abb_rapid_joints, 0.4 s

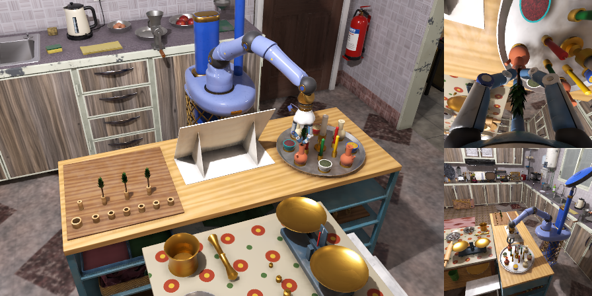R joints -11 51 15 63 -14 64 -50, 643 190 131, 8 0 -100, 24 97 2, 9, tips 0 -11 147, 11 7 146, -13 7 147. Torso joints 590. Base. Camera 1947 -612 1176, -77 25 -59, 31 95 0
MoveAbsJ [-11.2,51.3,14.6,62.6,-14.4,63.6,-49.9], vmax, fine, tool0;
g_MoveTo 9.1;
Set_thumb [0.0,-10.9,146.7];
Set_index [10.5,6.7,145.9];
Set_middle [-12.6,6.8,147.2];
Set_torso [590.1];
Set_base [0.0,0.0,0.0];

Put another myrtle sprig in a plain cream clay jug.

g_MoveTo 52.5;
Set_thumb [0.0,-34.4,146.9];
Set_index [31.0,17.6,147.0];
Set_middle [-29.3,16.7,146.8];
Set_base [0.0,0.2,0.0];
